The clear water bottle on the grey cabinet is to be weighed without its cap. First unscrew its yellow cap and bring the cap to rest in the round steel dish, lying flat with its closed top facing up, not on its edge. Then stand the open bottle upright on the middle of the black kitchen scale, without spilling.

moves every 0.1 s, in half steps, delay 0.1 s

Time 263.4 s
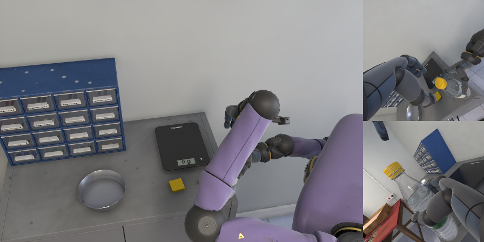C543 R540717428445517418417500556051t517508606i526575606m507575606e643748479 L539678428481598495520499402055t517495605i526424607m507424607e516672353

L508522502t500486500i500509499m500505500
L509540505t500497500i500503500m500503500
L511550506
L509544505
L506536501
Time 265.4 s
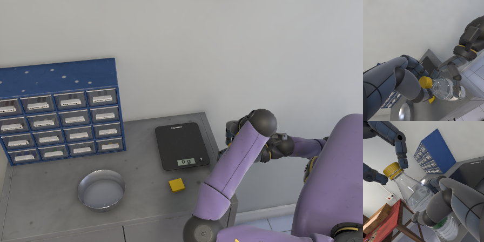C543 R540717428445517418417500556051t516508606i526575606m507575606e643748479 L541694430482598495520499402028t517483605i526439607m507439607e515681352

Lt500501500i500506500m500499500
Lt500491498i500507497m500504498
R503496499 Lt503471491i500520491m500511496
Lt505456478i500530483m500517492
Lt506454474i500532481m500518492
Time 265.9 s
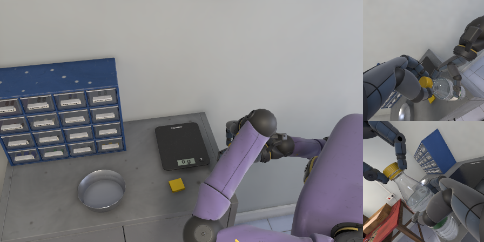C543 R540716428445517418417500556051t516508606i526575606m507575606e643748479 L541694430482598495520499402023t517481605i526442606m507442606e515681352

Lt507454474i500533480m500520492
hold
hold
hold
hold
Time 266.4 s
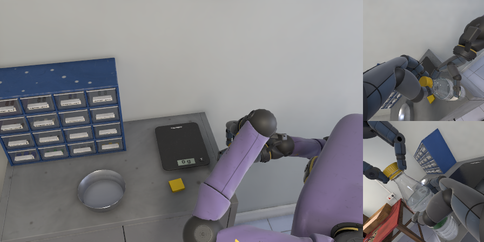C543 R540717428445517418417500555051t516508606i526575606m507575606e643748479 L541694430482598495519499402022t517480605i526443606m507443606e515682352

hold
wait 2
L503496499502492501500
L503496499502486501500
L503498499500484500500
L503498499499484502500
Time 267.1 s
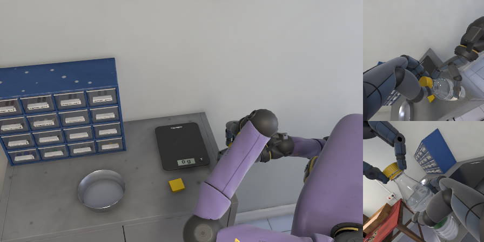C543 R540716428445517418417500555051t516508606i526575606m507575606e643748479 L541694430482598495524500403022t516480605i526443606m507443606e515681353

Rt507550480 L504496497499484502500
L504496497500484500500
L503496499500484500500e502486505
L503498499500482500500e501478503
L502498496500482500500
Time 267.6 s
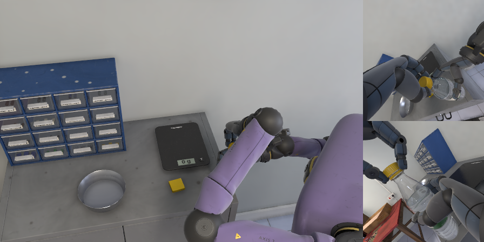C543 R540716428446517418417500555051t516508606i526575606m507575606e643747479 L541694430483598492537499407022t513480605i526443606m507443606e516679355

L502496496499484502500t512454473e503480504
L504496497499484502500e504472505
L504496497500482500500
L504498497500482500500t514454473e503482506
L503496499500484500500e504476505
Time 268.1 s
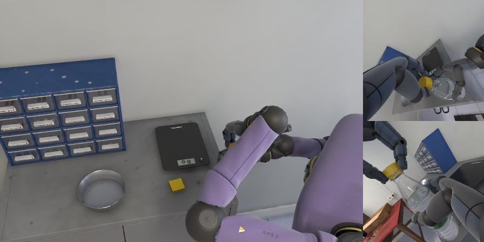C543 R540717428446517418416500555051t516508606i526575606m507575606e643747479 L541694429484598490551500414021t512480605i526443606m507443606e516673355

L504496497498484499500e507474508
L504498497498482499500
L504496497499482502500t514454472e508478511
L504496497499482502500e507476508
L505496498500482500500e509474509
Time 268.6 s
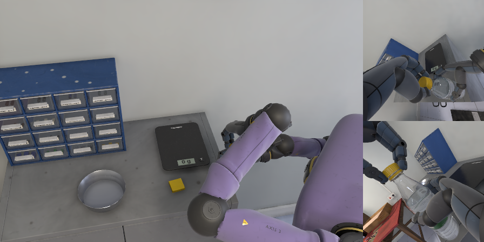C543 R540716428446517418416500555051t516508606i526574606m507574606e643747479 L541694429485598488562500422021t512480605i526443606m507443606e518668357

L504498497498482499500
L504496497500480500500t516454472e508482511
L504498497500480500500e509476509
Rt509551480 L505496498498482499500
L504496500498482499500e510482512
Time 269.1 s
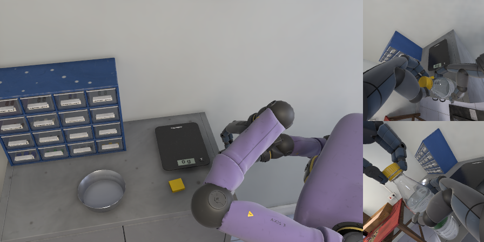C543 R540716428446517417416499554051t515508606i526574606m507574606e643747479 L541694429486598486573500432020t511479605i526443606m507443606e519662358

L503494499500482500500t518455472e512474511
L504494500500482500500
L504494500502482501500e510480510
L504496502502482501500e512478511
L504494502502482501500t519456472e510480507
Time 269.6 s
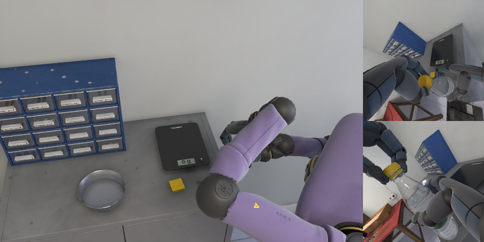C543 R540716428446517418416499555051t516508606i526574606m507574606e643747479 L541694429489598483582499443018t510477604i526444606m507443606e522657360

L504492500502484501500e510482507
L504492500502490501500e505488503
hold
L503492499
hold
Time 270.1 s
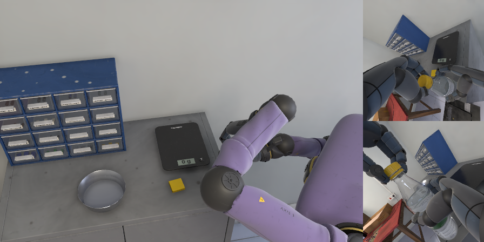C543 R540716428446517418416499555051t516508606i526574606m507574606e643747479 L541694429491598482587499451016t509476604i526444606m507444606e524653362

L503492499502496501500
L504492500502492501500e506490506
L504494500502488501500e511482508
L504494500502484501500
L503494499502484501500e513482509
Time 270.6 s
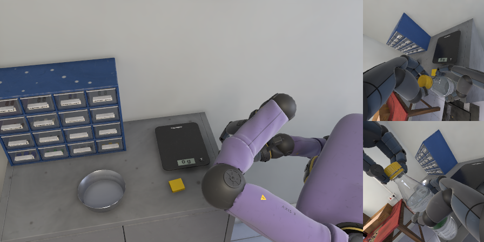C543 R540716428446517418416499555051t516508606i526574606m507574606e643747479 L541694429492598482589499455016t508476603i526444606m507444606e524651362

L502492501501484503500
L504492500501484503500e514482512
L504492500502484501500e516476508
L504492500502484501500e514480508
hold
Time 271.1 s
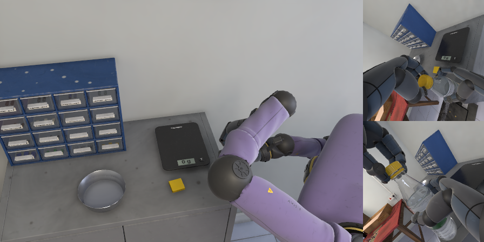C543 R540716428446517418417499555051t517508606i526574606m507574606e643747479 L541694429494598481594499467014t508475603i526445606m507445606e528646364

hold
hold
hold
L504492500500492500500e506492506
L503494499500486500500e511486508
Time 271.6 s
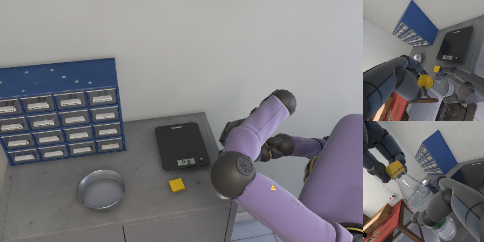C543 R540716428445517418417499555051t517507606i526574606m507574606e643748479 L541694429495598481596500471014t507474603i526445606m507445606e528645364

L504494500500486500500e514482508
L504494500500486500500
L503492499501484503500e514484508
L504492497501484503500e517480507
L505492498500484500500e518482509
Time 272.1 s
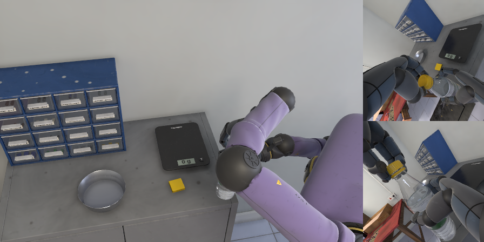C543 R540716428446516418416499555051t518507606i526574606m507574606e643747479 L541694430497598481598500482012t506473602i526445606m507446606e532642366

L504492500500484500500e515486510
Le510492507
hold
hold
Lt525461475i501529480m500517491
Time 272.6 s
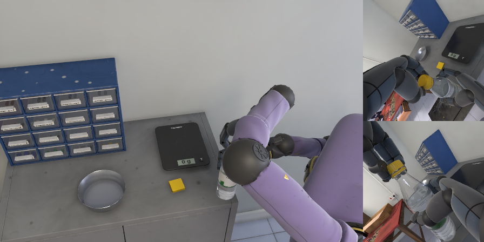C543 R540716428446516417416499555050t518507606i526574607m507574607e643747479 L541694430498598481600500491011t505472602i526446606m507446606e534639367

L504492497498496499500
L504494497498492499500
L504494500500486500500e515488510
L504494500500484500500t506475484i500524485m500512496
L504496500500486500500t504478486e515488510
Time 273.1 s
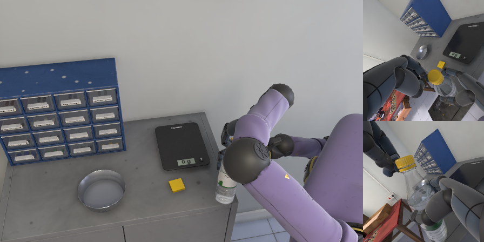C543 R540717428445517418417500555049t523508606i526573606m507573606e643748479 L541694430499598481600500496000t518456597i526456601m507456601e536637368

L503498499500486500500t499512508i500495505m500495505
Rt500550480i500464487 L503498499500486500500t499509507i500497504m500497504
L501500498498488499500t499507506i500499503m500499503e508500511
Rt499550481m500479496 L501500498500488500500t500505504i500502501m500502501
Lt502492496i500510494m500504497e508496506
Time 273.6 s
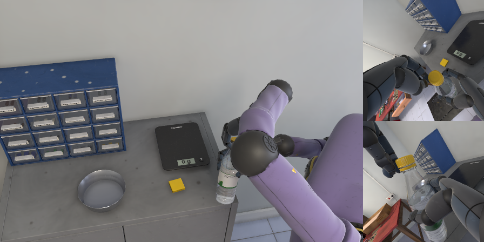C543 R540717428445517418417500556049t524508606i526573606m507573606e643748478 L541694430502598480600500509000t517460603i526454606m507454606e539635370

Rt498550481 L503496499500498500500t504476484i500521485m500511493
Lt507466471i500528476m500516489
L501498498t507469474i500527478
Rt497550480 Lt507469474i500527478m500515491
L503494495505504498500i500526480
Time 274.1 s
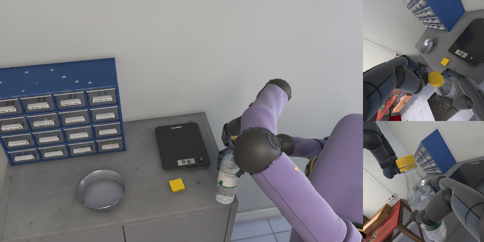C543 R540716428445517418417500556049t523508606i526573606m507573606e643748479 L541694430503598480599500513000t517455601i526457604m507457604e540635371

L502488492511510492500t507470475i500525480m500513492
L502484488518518487500t504482488i500513490m500503497
L502482483525524484500t500512502i500488501m500485502
Rt498550480 L500480479527528483500t499536504i500471502m500473502
L495480479528530481500t500538505i500471502m500471502
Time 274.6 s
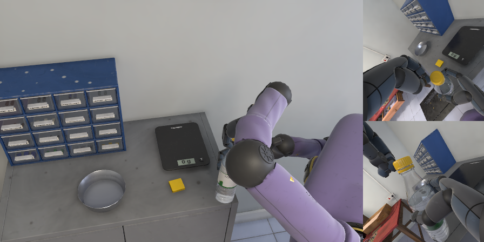C543 R540717428445517418417500556049t520508606i526574607m507574607e643748479 L541691428510599492600490499000t517456601i526454605m507454605e534635360

L493482480529530479500
L490482481531530480500t500513500e464536415
R503496499503500499500 L486484484531530480500e469542418
R503496499504500497500 L483484484529530479500
R503494499506500497500 L482488486529530479500
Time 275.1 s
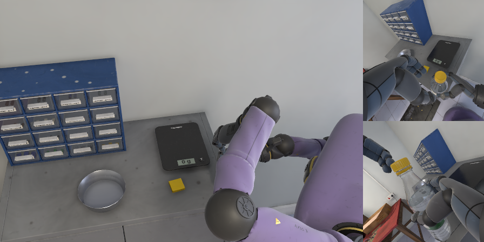C543 R540717428445518418417500556050t518508606i526574607m507574607e642747479 L539687424529595514591477467053t517494606i526426607m507426607e524643337

R503494499509500496500 L479490489529530479500
R503494499511500492500 L478494490528530481500
R502492501514500491500 L478494490528528481500
R502492501514500491500 L479494493529528479500
R503494499515500490500 L478496495531530480500
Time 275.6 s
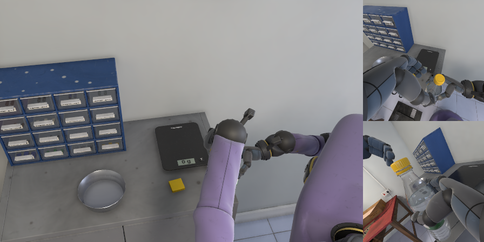C543 R540716428447529420417500556050t518508606i526574607m507574607e639745481 L534685421552581527573474436054t517495606i526425607m507425607e518659320

R503494499515500490500 L476500498531530480500
R503494499514500491500 L477502501531530480500
R502494501513498493500 L483506507528530481500
R502494501510498494500 L491512513528530481500
R502494501507500495500 L498514517528528481500e491552529
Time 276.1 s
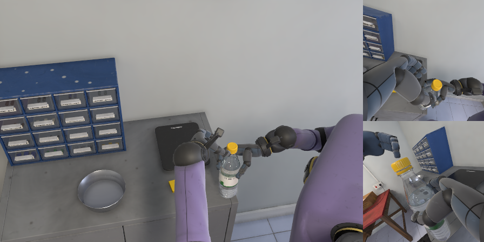C543 R540716428450543425417500555050t518508606i526574607m507574607e633740484 L527685421574561529547484413054t517495606i526425607m507425607e516675316

R503494499506500497500 L502514517527526483500e494548528
R505496498503500499500t500549481i500463486 L507510513521520486500
R504496500 L507506508514514491500
L505500503506508497500
L504498502503502499500
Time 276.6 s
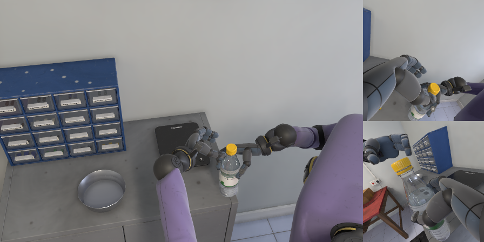C543 R540717428451548427417500555050t518508606i526574607m507574607e631739485 L527688425587543523526498403054t517495606i526425607m507425607e515687322

hold
hold
hold
hold
L504498500
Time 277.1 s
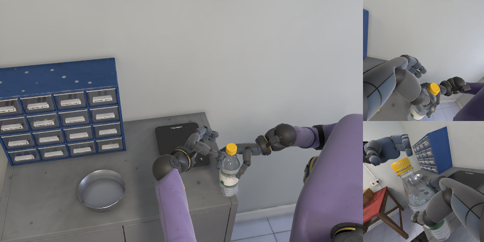C543 R540716428451548427417500556050t517508606i526574607m507574607e631739485 L528688425588542522525499403054t517495606i526425607m507425607e515687323

R504496502 L506498501
hold
hold
hold
L511500501t500495500i500503500m500502500
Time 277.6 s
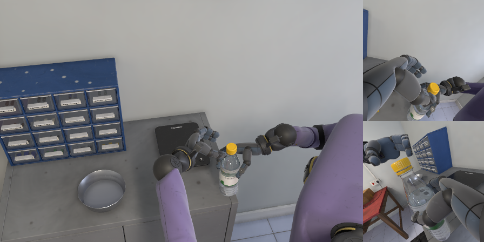C543 R540716428451547427417500556050t517508606i526574607m507574607e632739485 L528689426588542522525499403054t517495606i526425607m507425607e515687323

L520506504t501478498i500515498m500508499
L532512508t500492500i500506500m500503500
L538514509t502476495i500518496m500510499
L535514507t500509500i500497500m500497500
L527510505
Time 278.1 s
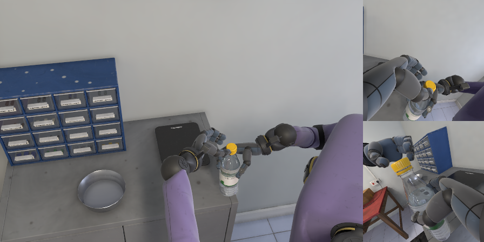C543 R540716428451548427417500556050t517508606i526574607m507574607e632739485 L534691427588542522525499403029t517479605i526434606m507434606e515689323

R503496499 L520508504t499518502i500492501m500492501
L519504503t499508501
L512500502t500502500
L506498501
hold
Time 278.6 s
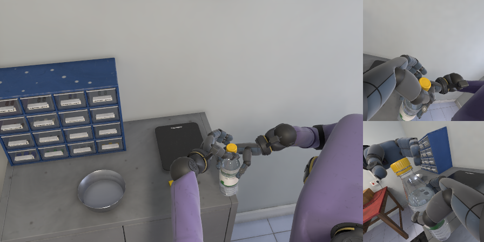C543 R540717428451547427417500556050t517508605i526574607m507574607e632739485 L538694428588542522525500403047t517491606i526429607m507429607e515690323

hold
Lt500494500i500505500m500505500
hold
Li500505500m500505500
Lt500496500i500505500m500505500
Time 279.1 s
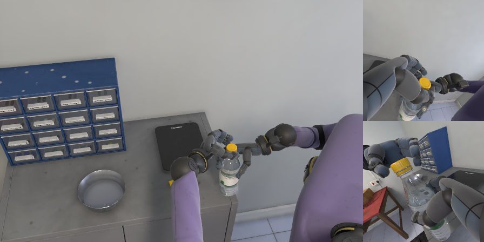C543 R540717428451547427417500556050t517508605i526574607m507574607e632739485 L538694428588542522525500403039t517487606i526432607m507432607e515690323

Lt500496500i500505500m500505500
Li500505500m500505500
Lt500496500i500505500m500505500
Lt500501500i500505500m500501500
Li500505500m500499500
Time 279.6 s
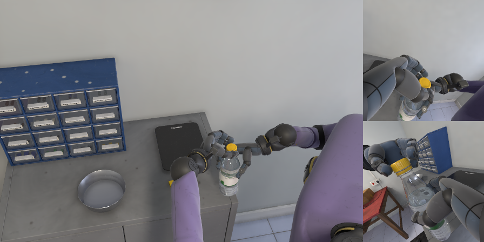C543 R540716428451547427417500556050t517508605i526574607m507574607e632739485 L538694428588542522525500403028t517483606i526439607m507439607e515690323

Li500506500
hold
hold
Lt500499500i500506500
hold
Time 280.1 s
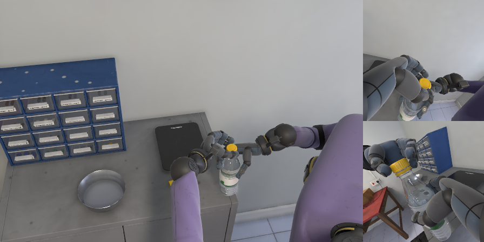C543 R540716428451547427417500555050t517508605i526574607m507574607e632739485 L538694428588542522525500403029t517485606i526441607m507441607e515690323

Lt500498500i500502500m500500499
Lt501480495i500513495m500508497
Lt503465488i500523489m500514495
Lt505456479i500530483m500518493
Lt505458479i500529483m500517493
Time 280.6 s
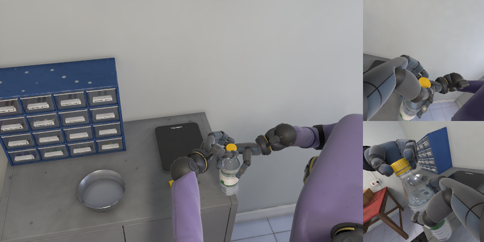C543 R540716428451547427417500556050t517508605i526574607m507574607e632739485 L539694428588542522525499403021t517481605i526444606m507443606e515690323

Lt505456475i500531480m500518491
hold
Lm500518492
L501496498498492499500
L501496498497484501500
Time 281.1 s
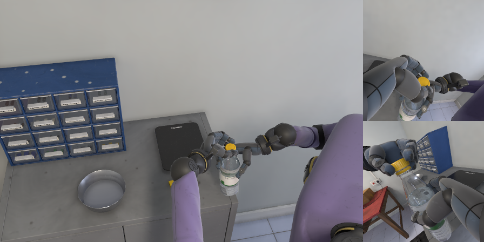C543 R540716428452547426417501555050t517508605i526574607m507574607e631739485 L539694428588542522525500403019t518479605i526444606m507444606e515690323

L499496497499480502500
L499496497500480500500
L499496497498480499500
L498494499497480501500
L500494500499480502500
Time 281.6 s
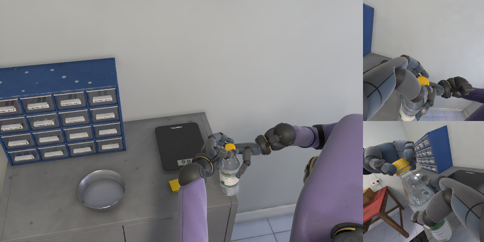C543 R540716428452548426417501555050t518508605i526574607m507574607e631739485 L539694428584542536539499408018t518477604i526444606m507444606e516688317

L499496497499480502500t504462478i500528481
Rt498550481m501478495 L497496496497480501500e504468480
L497494496498480499500
L498494499499478502500
L496494498499480502500t504465480i500527483
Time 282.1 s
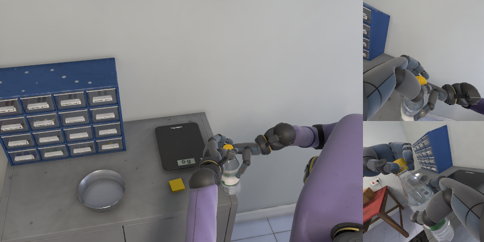C543 R539716428452548426417502555050t519508606i526574607m507574607e631738485 L539694428576542549554499416010t518473603i526447605m507447605e517681312

L497492496500488500500t503467482i500525484
hold
Rt496550481m501478495 L498494499
hold
Lt502475489i500519489m500510496
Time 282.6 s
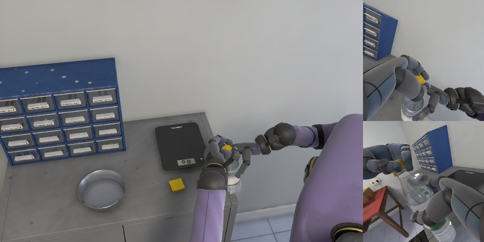C543 R539716428452548426417502555050t519508606i526574607m507574607e631738485 L538694428571542556562500421006t518470602i526449604m507449604e518677311

Lt500491497i500507497m500503499
Lt500501500i500499500m500499500
Lt500502500i500497500m500497500
Lt500502500i500496500m500496500
Lt500514502i500485501m500483501
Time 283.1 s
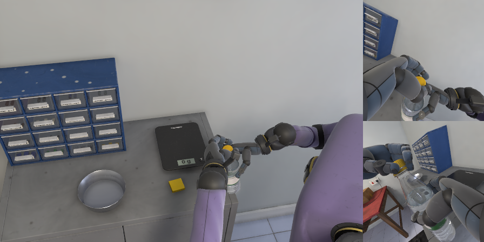C543 R539716428452548427417501556050t518508606i526574607m507574607e631738485 L538694428571542556562500421014t518476603i526446605m507446605e518676311

Lt499517501i500485501m500480500
Lt499517501i500488501m500486501
Lt499512500m500495500
Lt499505500
Lt500497500
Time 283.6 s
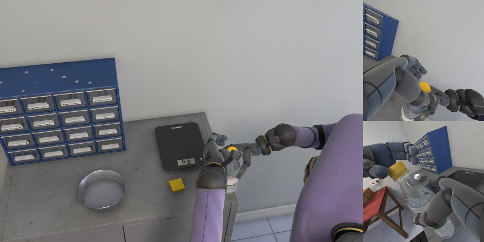C543 R540717428451548427417500556050t511508605i526574607m507574607e631739485 L538694428571542556562500422052t517496605i526428606m507428606e518676310

Rt506550481m501478495 Lt500494500
hold
L504498500500502500500
L504498500499506502500t500497501
L502498501499510502500
